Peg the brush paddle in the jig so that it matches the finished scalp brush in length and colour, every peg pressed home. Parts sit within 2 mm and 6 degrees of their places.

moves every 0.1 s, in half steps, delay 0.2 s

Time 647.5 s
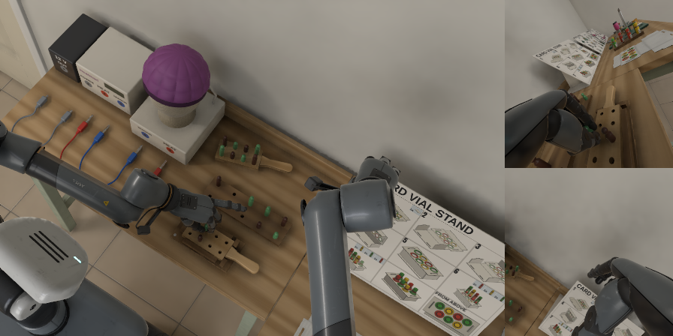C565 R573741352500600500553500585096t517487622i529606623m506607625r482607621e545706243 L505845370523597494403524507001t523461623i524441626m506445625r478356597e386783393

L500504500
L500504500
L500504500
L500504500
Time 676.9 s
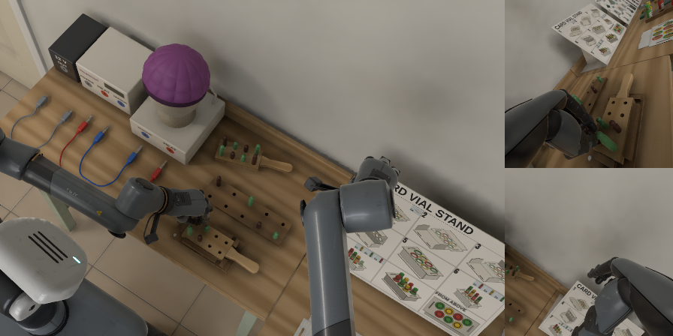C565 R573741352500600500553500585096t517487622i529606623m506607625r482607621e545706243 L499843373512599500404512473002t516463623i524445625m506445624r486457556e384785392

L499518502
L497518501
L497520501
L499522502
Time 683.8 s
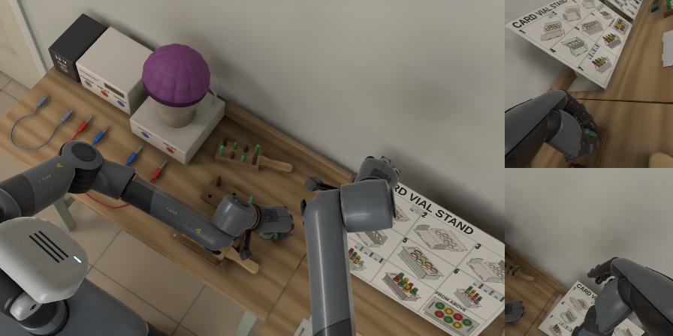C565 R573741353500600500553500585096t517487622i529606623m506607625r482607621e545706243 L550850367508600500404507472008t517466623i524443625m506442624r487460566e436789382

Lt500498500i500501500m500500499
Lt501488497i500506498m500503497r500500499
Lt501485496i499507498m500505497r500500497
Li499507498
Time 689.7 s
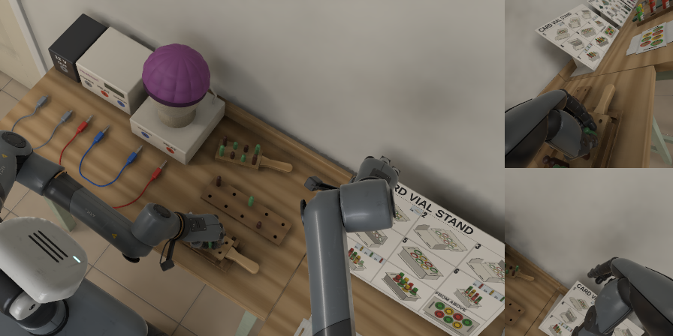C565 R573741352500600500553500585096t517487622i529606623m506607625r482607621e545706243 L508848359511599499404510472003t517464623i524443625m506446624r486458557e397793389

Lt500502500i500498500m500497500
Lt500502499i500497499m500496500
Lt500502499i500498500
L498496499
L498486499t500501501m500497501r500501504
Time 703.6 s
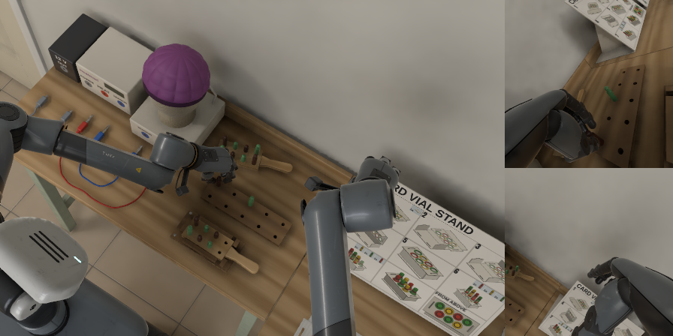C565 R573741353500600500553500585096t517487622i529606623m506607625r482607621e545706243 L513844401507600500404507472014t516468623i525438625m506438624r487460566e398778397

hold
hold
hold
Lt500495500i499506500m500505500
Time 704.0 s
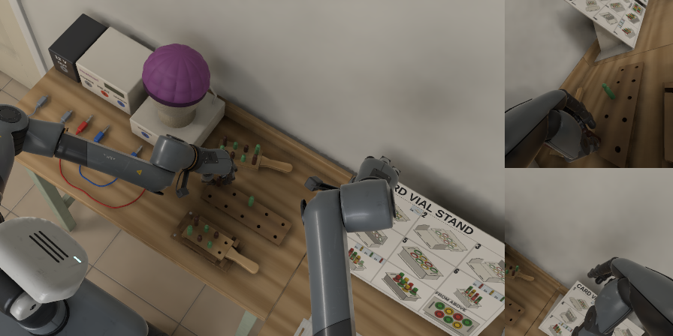C565 R573741353500600500553500585096t517487622i529606623m506607625r482607621e545706243 L513846401507600500404507472014t516468623i525438625m506438624r487460566e398779397

hold
Lt500495500i499507499m500505500
Lt500501500i499507500m500500499
Lt501490497i500505498m500504498r500500499
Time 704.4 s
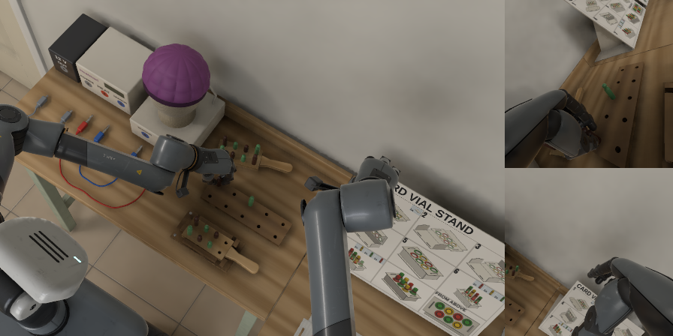C565 R573741353500600500553500585096t517487622i529606623m506607625r482607621e545706243 L513846401507600500404507472007t517465624i524443625m506441625r487460566e398779397

Lt502481493i499508496m500508496r500500497
Lt502480493
Li499508497m500510496r500500497
Lr500500497
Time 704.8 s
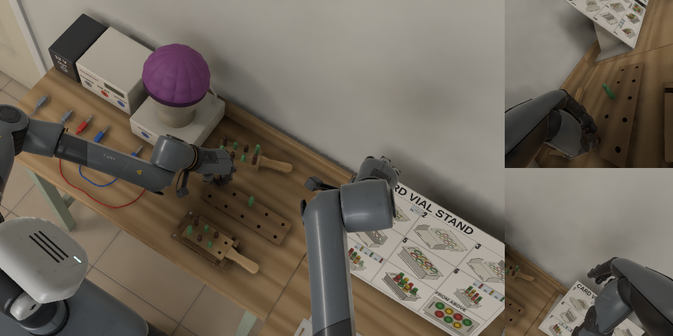C565 R573741353500600500553500585096t517487622i529606623m506607625r482607621e545706243 L513846401507600500404507472003t517463623i524446624m506442624r487460564e398779397

hold
Lr500500497
L500494500
L500482500r500499497
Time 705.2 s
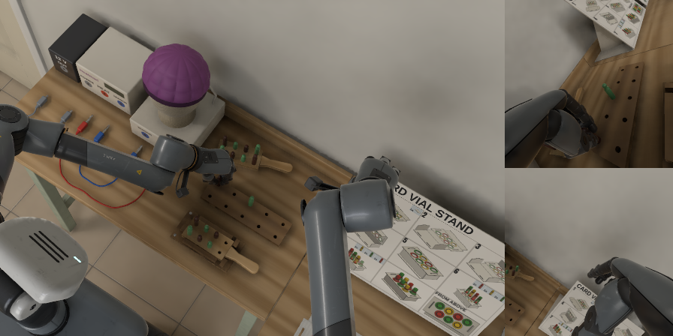C565 R573741353500600500553500585096t517487622i529606623m506607625r482607621e545706243 L513846401507600500404507472002t517463623i524446625m506442625r487460561e398779397

L500470500
L499464502
L499458497r500499499
L500452488
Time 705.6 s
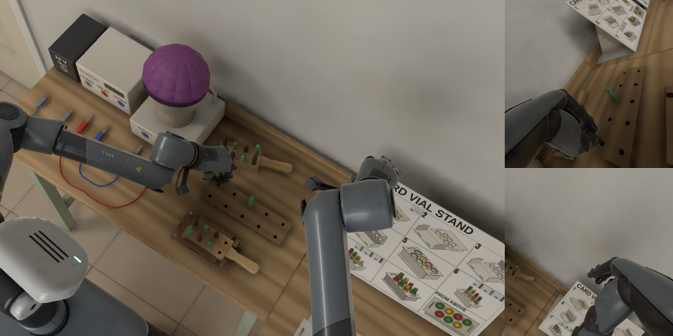C565 R573741353500600500553500585096t517487622i529606623m506607625r482607621e545706243 L513841401507600500404507472002t517463623i524446625m506442625r487459558e398778398

L500454470
L503470445e504494502
L502486426
L501494419r500499499
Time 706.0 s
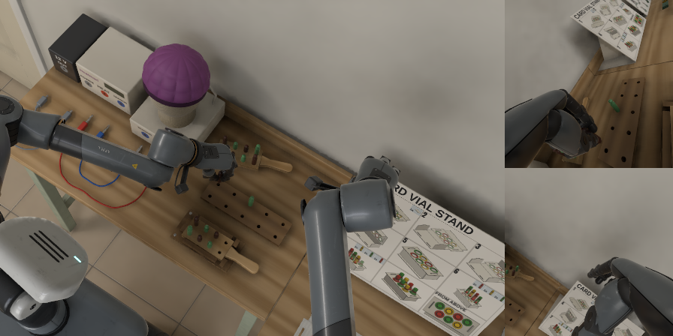C565 R573741353500600500553500585096t517487622i529606623m506607625r482607621e545706243 L513832397507600500404507472002t517463623i524446625m506442625r487458557e397774399

L502498417t502481492i499509496m500511495
L502500417t502478491i499510495m500512494
L500502416t502480492i499509496
L500502416t502479491i499510496e526524489
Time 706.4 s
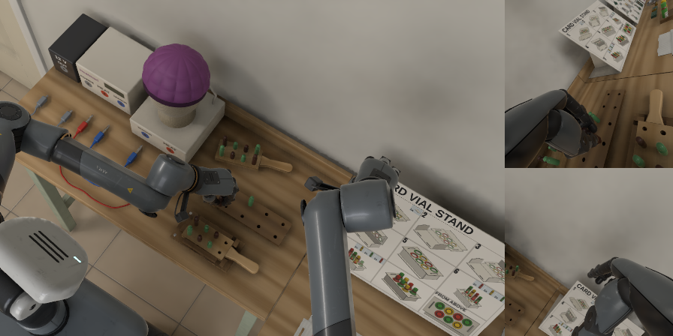C565 R573741352500600500553500585096t517487622i529606623m506607625r482607621e545706243 L514831379507600500404507472002t517462623i524446624m506442625r486457556e399778398

L503502424t503476490i499511496m500514494
L502506433m500514493
L501512444i499511495
L499522461t501484494i499508497m500511495
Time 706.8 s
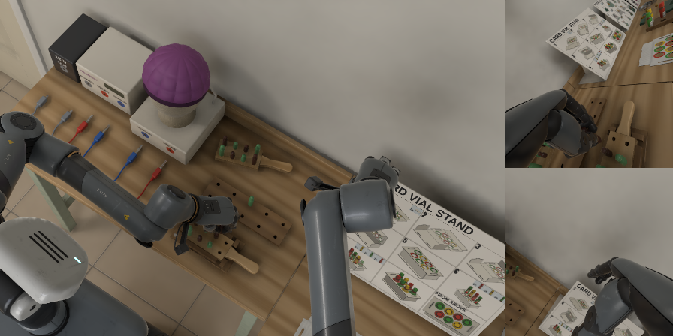C565 R573741352500600500553500585096t517487622i529606623m506607625r482607621e545706243 L514831362507600500404507472001t517462623i524446624m506442625r486457556e405783395

L501526478i499507497m500510495
L500526491
L499524497
L500520500
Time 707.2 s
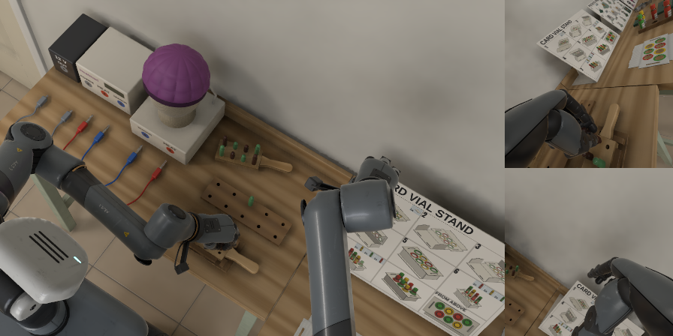C565 R573741352500600500553500585096t517487622i529606623m506607625r482607621e545706243 L515836355507600500404507472002t517462623i524446624m506442625r486457556e408788392

L500514500
hold
hold
hold
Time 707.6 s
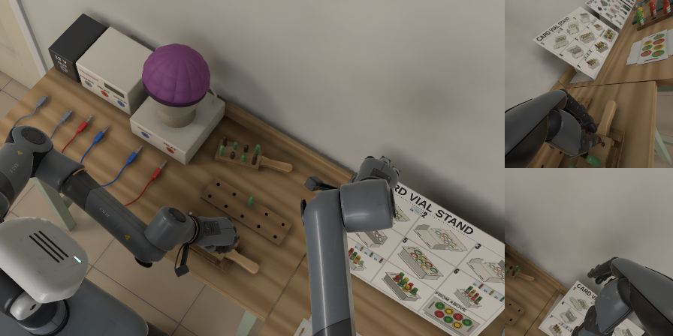C565 R573741353500600500553500585096t517487622i529606623m506607625r482607621e545706243 L515840355507600500404507472002t517462623i524446624m506442625r486457556e408790391

L498502499503500499500
L495506497506500497500
L496508495509500496500
L496508498
L500508500
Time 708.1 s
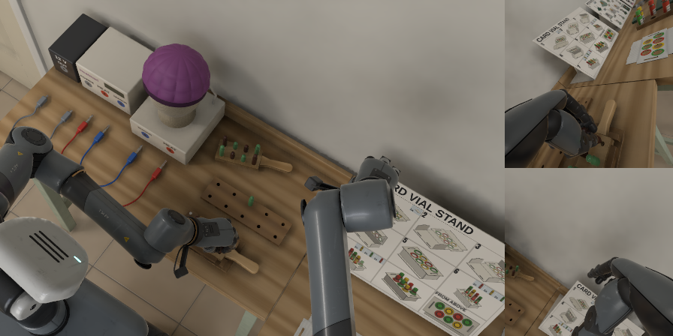C565 R573741353500600500553500585096t517487622i529606623m506607625r482607621e545706243 L514840354508600502404508473002t517462623i524446624m506442625r486457556e407791390

L500506500
L500504500
L500506500
L500508500
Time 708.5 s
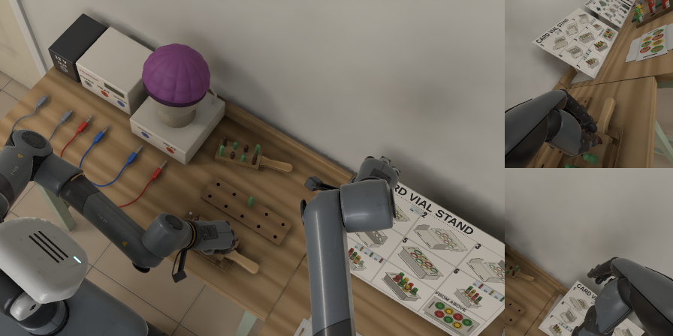C565 R573741352500600500553500585096t517487622i529606623m506607625r482607621e545706243 L514842354509599505404510473002t517462623i524446624m506442625r486457556e407792389

L500508500t501482493i499508497m500512494
L499510502t501479491i499509496m500513493
L497514501t502477490i499511496m500514493
L497516501
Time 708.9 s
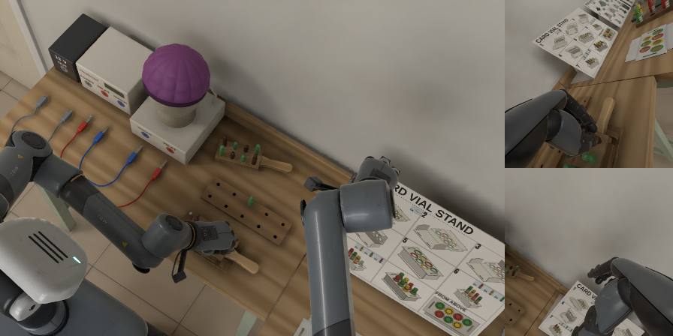C565 R573741352500600500553500585096t517487622i529606623m506607625r482607621e545706243 L514842354509599505404510473001t517462623i524446624m506442625r486457556e407793389

L499516502
L499516502m500515493e502498501
L497518501
L499518502
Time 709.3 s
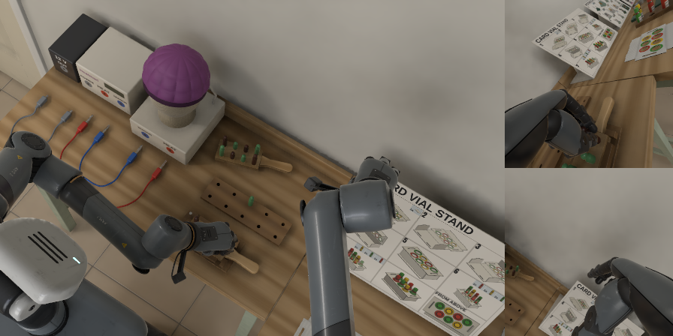C565 R573741352500600500553500585096t517487622i529606623m506607625r482607621e545706243 L514843354510599505404511473000t517461623i524447624m506442624r486457556e407793389

L499518502
L497520501
L499524502
L502502501500500500500
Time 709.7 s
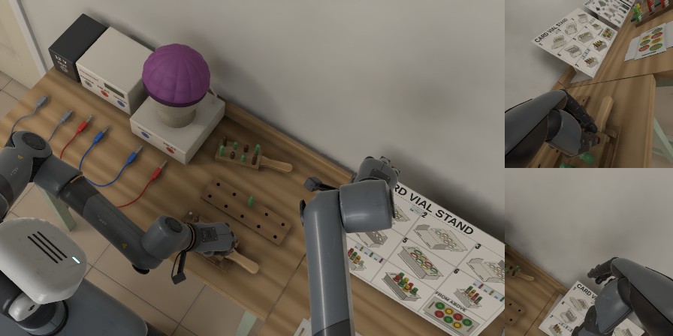C565 R573741352501600500553500585096t517487622i529606623m506607625r482607621e545706243 L514844354510599505404511473000t517461623i524447624m506442624r486457556e407793389

L499500502499500502500t503477490i499511495m500513494
hold
hold
hold
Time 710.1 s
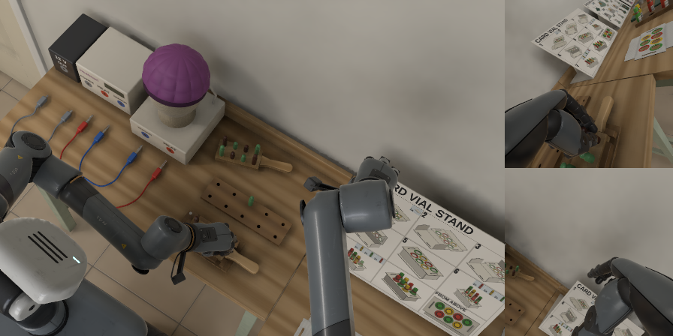C565 R573742353500600500553500585096t517487622i529606623m506607625r482607621e545706243 L514844354510599505404511473000t517461623i524447624m506442625r486457556e407793389

hold
L499502502499500502500t503480492i499509496m500511495
L499500502t501491497i500504498m500505498
L499490502t500501500i500499500m500499500
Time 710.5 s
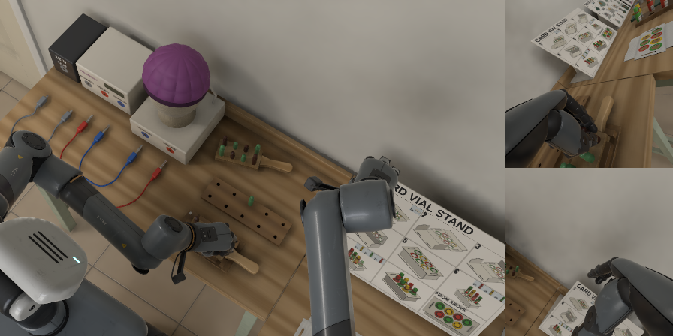C565 R573741352500600500553500585096t517487622i529606623m506607625r482607621e545706243 L514844354510599505404511473000t517461623i524447624m506442625r486457556e407793389

L500478500t500501500
L500464500t500502500i500499500m500499500
L503456504t500502500i500498500m500499500
L513460518t500503499i500495500m500496499
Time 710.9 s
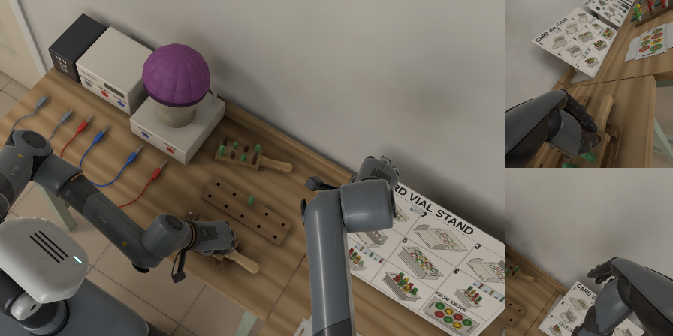C565 R573741353500600500553500585096t517487622i529606623m506607625r482607621e545706243 L514842354509599505404510473004t517463623i524446624m506440625r486457556e407792389

L523466537499500502500t500505500i501492500r500501505
L535480558496500503500m500498499e515466519
L541492570r500501505
L545498577497500501500i500498500r500501505
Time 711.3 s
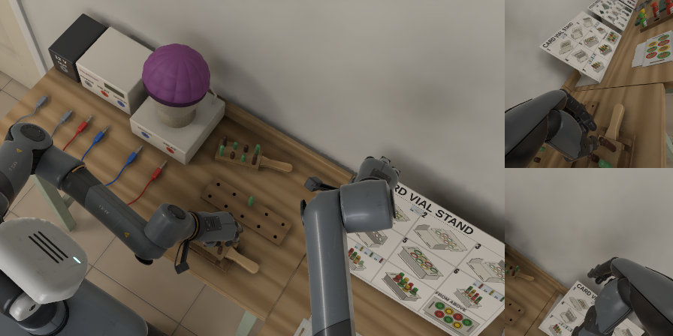C565 R573741352500600500553500585096t517487622i529606623m506607625r482607621e545706243 L516834358509600505404510473012t517467623i525441624m506436624r486457557e408788392

L543500576497500501500r500501505
L540500569497500501500r500501504
L535502560497500501500m500500501e521478507
L531502549497500501500
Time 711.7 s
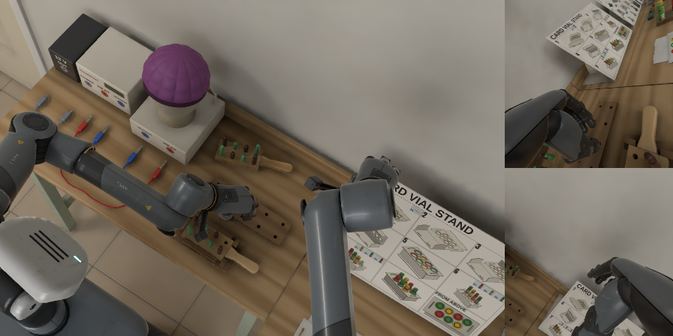C565 R573741353500600500553500585096t517487622i529606623m506607625r482607621e545706243 L525833374507600502404507473016t517469623i525437624m506436624r487459565e412782395

L525506538
L518514530
L511518522
L503518511498500499500
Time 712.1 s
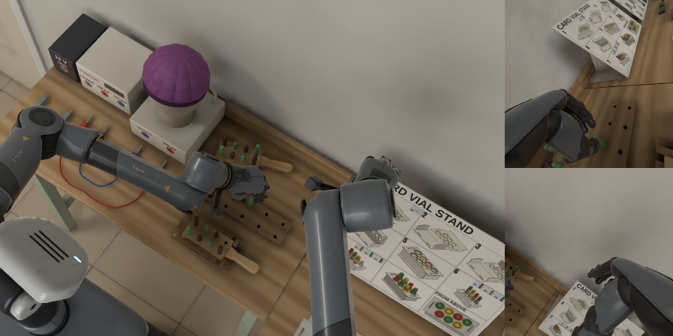C565 R573741353500600500553500585096t517487622i529606623m506607625r482607621e545706243 L532834386506600500404506473017t517470623i525437624m506436625r487459566e417778396

L500516504
L500510500
L500504500
hold
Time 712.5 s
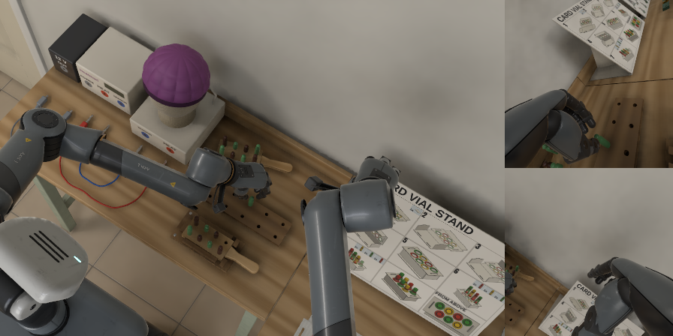C565 R573741353500600500553500585096t517487622i529606623m506607625r482607621e545706243 L533837389506600499404506473017t517470623i525437624m506436625r487459566e418780395

hold
L500502500
L502506496501500498500
L502510496
L501510498
